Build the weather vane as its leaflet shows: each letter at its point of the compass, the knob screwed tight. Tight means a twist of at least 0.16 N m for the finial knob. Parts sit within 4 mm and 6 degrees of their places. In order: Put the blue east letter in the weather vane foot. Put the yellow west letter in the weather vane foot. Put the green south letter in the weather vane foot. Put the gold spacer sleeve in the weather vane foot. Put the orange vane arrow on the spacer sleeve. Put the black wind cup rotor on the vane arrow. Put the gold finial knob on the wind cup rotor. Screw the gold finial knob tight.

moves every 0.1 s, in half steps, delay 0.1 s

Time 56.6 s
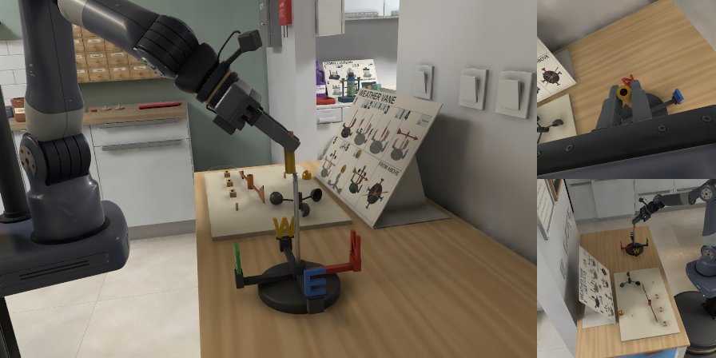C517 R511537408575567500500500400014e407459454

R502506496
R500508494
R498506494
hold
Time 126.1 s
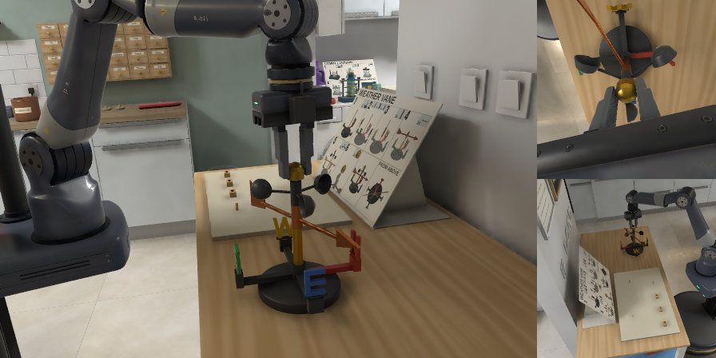C517 R510548407500600500594500535026e435473444

R500498500502612500500
R500498500500616500500
R500498500500614500500
R500498500500616498500
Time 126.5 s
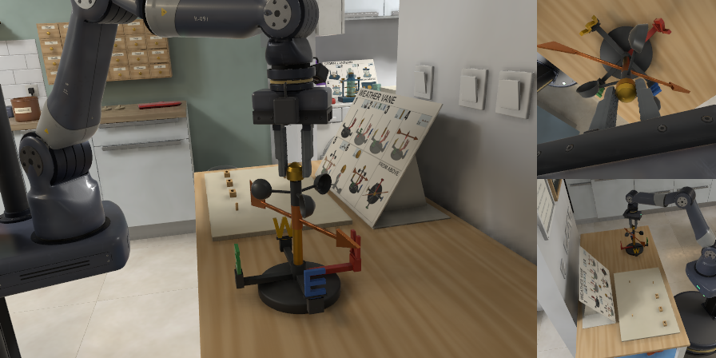C517 R510548407499600500591501459026e436473444

R500498500502614498500
R500498500502614500500
R500498500502612500500
R500498500500612500500
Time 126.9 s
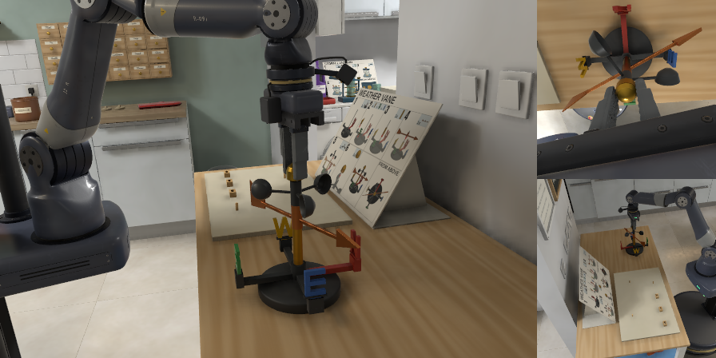C517 R510548407500600500527500404026e435473444

R500498500500614500500
R500498500502614500500
R500498500502614498500
R498498500502612498500
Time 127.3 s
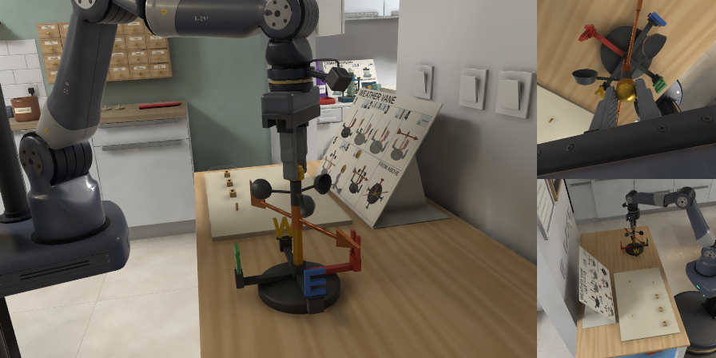C517 R510548407499600500444500417026e436473444

R498498500502614500500
R498498502502616500500
R498498502502612500500
R500498502502612500500
